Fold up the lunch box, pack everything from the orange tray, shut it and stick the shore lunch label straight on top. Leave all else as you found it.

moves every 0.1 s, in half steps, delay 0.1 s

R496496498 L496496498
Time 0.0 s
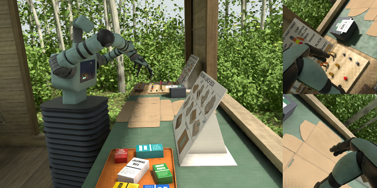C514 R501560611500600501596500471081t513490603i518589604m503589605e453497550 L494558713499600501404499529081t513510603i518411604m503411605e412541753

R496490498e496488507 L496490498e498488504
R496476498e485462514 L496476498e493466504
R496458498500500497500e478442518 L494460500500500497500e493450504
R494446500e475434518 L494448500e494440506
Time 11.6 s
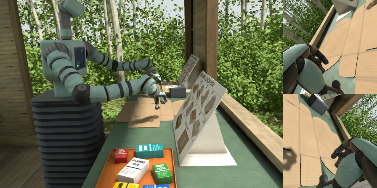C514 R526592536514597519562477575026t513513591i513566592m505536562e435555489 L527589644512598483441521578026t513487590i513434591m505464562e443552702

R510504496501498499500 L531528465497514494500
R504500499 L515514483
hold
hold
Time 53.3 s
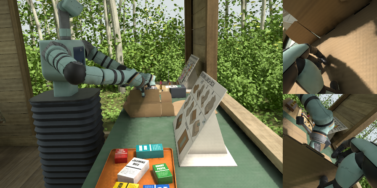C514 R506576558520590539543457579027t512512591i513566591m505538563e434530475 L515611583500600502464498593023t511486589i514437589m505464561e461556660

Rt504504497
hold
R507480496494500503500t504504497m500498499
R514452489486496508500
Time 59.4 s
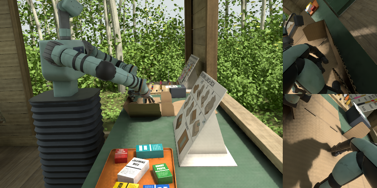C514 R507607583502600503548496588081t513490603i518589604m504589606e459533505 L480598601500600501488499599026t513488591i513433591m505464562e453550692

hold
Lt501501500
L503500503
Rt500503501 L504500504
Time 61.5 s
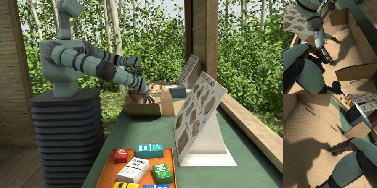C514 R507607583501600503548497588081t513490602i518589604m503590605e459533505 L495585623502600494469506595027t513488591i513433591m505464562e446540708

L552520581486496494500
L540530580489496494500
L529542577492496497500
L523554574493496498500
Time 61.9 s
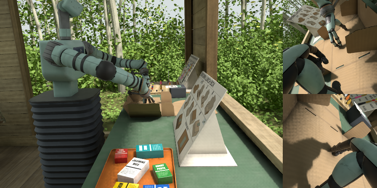C514 R507607583501600503548497588081t513490602i518589604m503590605e459533505 L506589639507598483467518593027t513488591i513433591m505464562e438542712

L519558570496496498500
L518556563497496497500
L513542543499496499500
L507520519
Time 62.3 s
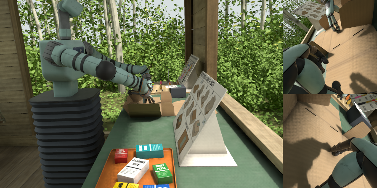C514 R507607583501600503548497588081t513490602i518589604m503590605e459533505 L510601654508597478465523591027t513488591i513433591m505464562e434549711

L503504506
hold
hold
hold
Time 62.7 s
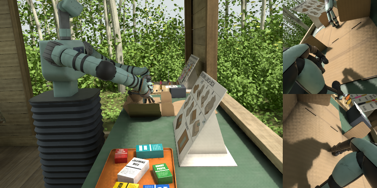C514 R507607583501600503548497588081t513490602i518589604m503590605e459533505 L511604657509597479464523590027t513488591i513433591m505464562e433550711

hold
hold
Rm502505501
hold
hold
Rm502505500
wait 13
Rm501505501
hold
hold
hold
hold
hold
hold
L503516503
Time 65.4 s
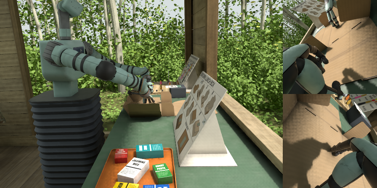C514 R507607583501600503548497588081t513490602i518589604m503590605e459533505 L511603657509597479464523590027t513488591i513433591m505464562e433550711

L503532503
L503532503
Rm502505500 L501524501
L502512496
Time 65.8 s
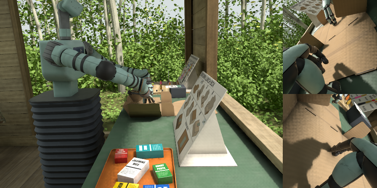C514 R507607583501600503548497588081t513490602i518589604m503590605e459533505 L511609657509597478464523590027t513488591i513433591m505464562e433553709

L502502487
L501502480
L501502480499500499500
L500502489
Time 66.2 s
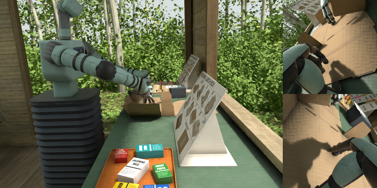C514 R507607583501600503548497588081t513490602i518589604m503590605e459533505 L511610654509597479464523590027t513488591i513433591m505464562e434554708

hold
R497522503 L502504493t503498500
Rt501504501
Rm502506500 Lt503497499
L502504493
Lt504496499
hold
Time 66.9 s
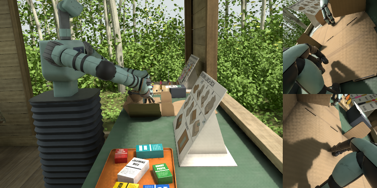C514 R507607583501600502548497588081t513489602i518589604m503589605e459533505 L511610654509597479464523591028t511490591i513433591m505464562e434554708

L502502490
Rm502507500 L502498490t505496499
L502488490496500501500t505495499
L502478487494500500500
Rm502508501 L499466484493498498500
Rt501505501 L498458477492498497500t505494497
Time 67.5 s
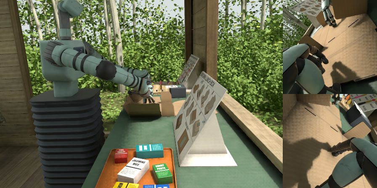C514 R507607583501600502548497588081t513489602i518589604m503588605e459533505 L511607654509597477465524590029t512490592i513433591m505464562e434553708

L498456469492500497500t506493497
Rm503510500 L498460463493500498500t506493497
L503468459492498500500
Rt502504501m503510499 L503488477494498500500
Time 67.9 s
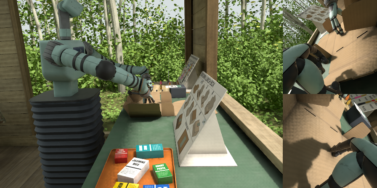C514 R507607583502600503548497588081t513491603i518589604m503588606e459533505 L510597650512596473465529589026t512487590i513433591m505464562e433550711

Rm503509499 L507512519500500500500t505498499
L507534545503500503500
Rm500501500 L504546545t499503501
Rm500499501 L501552533t496504502
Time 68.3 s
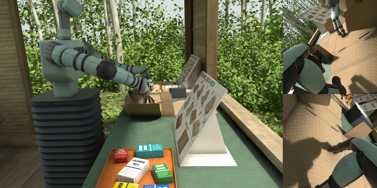C514 R507607583500600502548498588081t513491603i518589604m506596605e459533506 L511600654511596473465529589022t518483588i513433591m505464562e432552710

Rm499498501 L500550517t495504502
Rm499497501 L501534504
Rm499496501 L502516490
Rm499495501 L501502480499500499500
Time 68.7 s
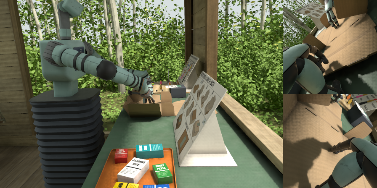C514 R507608583500600501548499588081t513491603i518589604m505596604e459533506 L511609657511596472465530589026t514487590i513433591m505464562e432555708

Rm499494502 L498498474496500498500
Rm499493502 L498498477496498498500
Rt503504501m499492503
Rm499490503 L499500496
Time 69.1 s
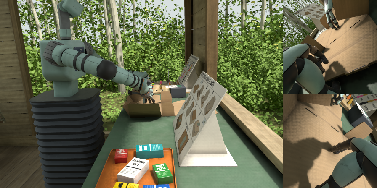C514 R507608583500600501547499588081t512490603i518589604m504595604e459533506 L511609652512595471465532588027t513488591i513433591m505464562e432557707

Rm498489503 Lt500501500
Rm498489503
Rm498488503 Lt501501500
Rm499487503
Rm499486503
Rm499485503
Rm499484503
Rt504505501m499483504 L499494487496500498500
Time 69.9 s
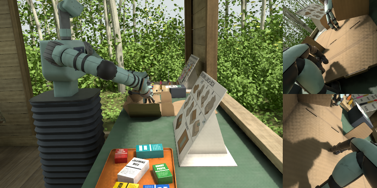C514 R507608584500600502547498588081t512489602i518589604m504594604e459533506 L511609652512595471465532588027t513488590i513433591m505464562e431557707

L498488474490500495500
Rm499482504 L498474469487500495500
Rm499481503 L498460466487500495500
Rm499480503 L498450463487500495500t500499500
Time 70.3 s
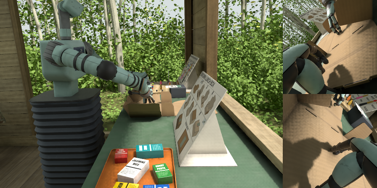C514 R507608584501600502547498588081t513489602i518589604m504594604e459533506 L510606648514593465465538586028t513489591i513433591m505464562e430558706

L498446458489500497500
Rm499480503 L498440455489500497500e504488507
L496434455487500495500t501499500e504486507
Rm499479503 L496434452490500495500
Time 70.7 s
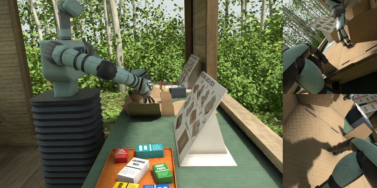C514 R507608584501600502547498588081t513489602i518589604m503593605e459533506 L510594639517589458467546582027t512489591i513433591m505464562e431557708

L499438446494500497500
Rm500478502 L497446439496500498500t502498500
Rm500478502 L496456429
Rm500477502 L498468425506500503500
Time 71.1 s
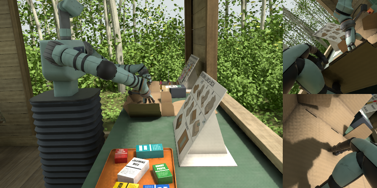C514 R507607584501600502547498588081t513489602i518589604m503592605e459533506 L509581628519586453468550580028t512489591i513433591m505463562e434553708

L499478429514500506500t502497499
Rm500476502 L500484453511500506500
hold
L500496497500500500500t502496498
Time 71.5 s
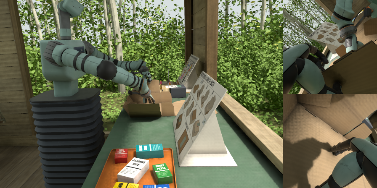C514 R508608584501600503547497588081t513489602i518589604m503592605e459533506 L509576615516590460467543584029t513489592i513433591m505463563e443547705

Rm500475502
L500498497t502496498m501502500
Rt502505501m500475502
Rm500474502
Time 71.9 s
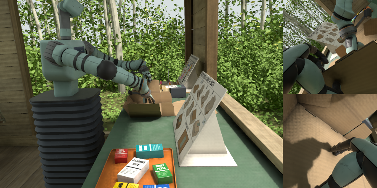C514 R508607584501600503547497588081t513489602i518589604m503592605e459533506 L509576615517590460467543584028t513488591i513433591m506463563e443547705

L503484500506500503500t501496497
Rm500474501 L510458507513504507500
Rm500473501 L520442509520506509500t501498498
L531444506525508506500m499500499
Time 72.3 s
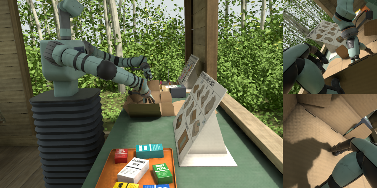C514 R507607584501600503547497588081t513489602i518589604m503590605e459533506 L510571617513593466468537587023t514484589i513433591m506464563e446543705

L538462502527510505500t499502500m499499500
L540490495528512501500t499503501
Rt501505500 L541510491527514496500
L544518491527516494500t499502501
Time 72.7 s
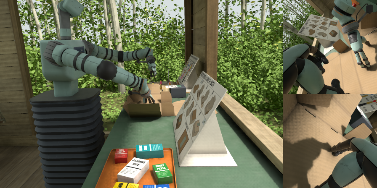C514 R508607584501600503547497588081t513489602i518589604m503589605e459533506 L519566618509599486476515596025t514486590i513433591m505464563e459531697

L543524493526516492500
Rt501504501m500475502 L541528491527516491500
L538530491526516489500t500501500
L536530491523516489500
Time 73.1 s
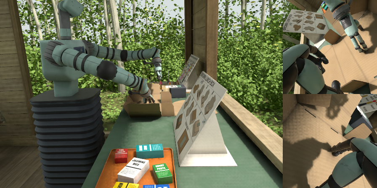C514 R508607584501600503547497588081t514490602i518589604m503589605e459533506 L527572618513599502488499599026t513487590i513433591m505464563e465530689

Rt500504501m501476502 L534528492521514491500
L531522492520512492500
L521516494516510493500
hold
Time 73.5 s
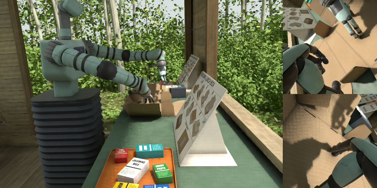C514 R508607584501600503547497588081t514490602i518589604m504589606e459533506 L535578617520597515498485599027t513488590i513433591m505464563e469529678

Rm500477501
hold
Rt499503500
hold
L502498496
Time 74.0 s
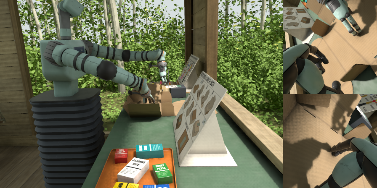C514 R508607584501600503547497588081t514490602i518589604m503589605e459533506 L535578618521596517499483599027t513488590i513433591m505464563e470529677

L500498494
Rt499504501m500478501 L499498493
Rt498504501
hold
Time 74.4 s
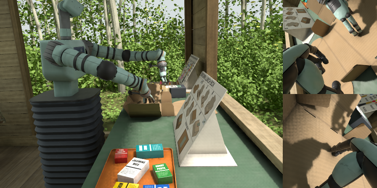C514 R508607584501600503547497588081t514490602i518589604m503589605e459533506 L535578617521596517499483599027t513488590i513433591m505464563e470529676

hold
hold
hold
Rt498504500m501479501
hold
hold
hold
Rm500479502
hold
hold
hold
hold
Rm500479502
Rt497504501
Rm500480502
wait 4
Rm501480502
hold
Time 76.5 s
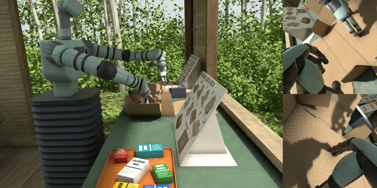C514 R508607584501600503548497588081t513491602i518589604m504589605e459533506 L535578617521596517499483599027t513488590i513433591m505464563e470529676

hold
hold
Rm501481502
hold
hold
Rt497503500
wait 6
Rm500482501
hold
hold
hold
hold
Rt496504500m500482502
hold
hold
hold
Rm501482503
hold
hold
hold
hold
Lt500500501i500500501
Lt501502505i500496506m500500506
Lt502508511i501488512m499494523
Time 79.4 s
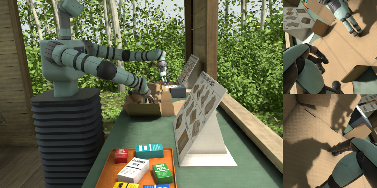C514 R507607584501600503548497588081t513491602i518589604m503590605e459533506 L535578617521596517499483599027t513488590i513433592m505464563e470529676

Lt500516512i503481511m498471538
Lt501519508i504484506m498452534
Lt499514503i504493502m500460520
Lt499507500i502497500m501471504
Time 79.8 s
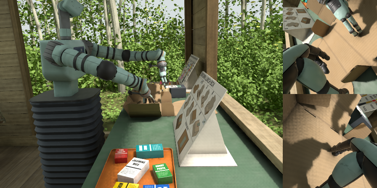C514 R507607584501600503548497588081t513491602i518589604m503590605e459533506 L535578617521596517499483599064t514503604i516413604m503440601e470529676

Lt498503499
Rt497504501 Lm500493499
hold
hold
